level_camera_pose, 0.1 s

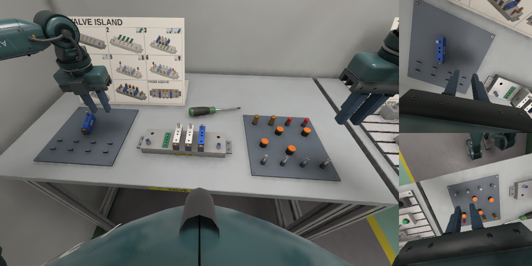R 306 237 255, 0 100 0, -100 0 7, 20. L -296 328 396, 0 100 0, 100 0 8, 29. Base. Head 0 48. Camera 429, 0 74 67, 100 0 0
R577559314500600500400500507020 L426582349500600500600500508029 B500500500 E500500

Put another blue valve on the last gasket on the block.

L414584352500600500599500510029
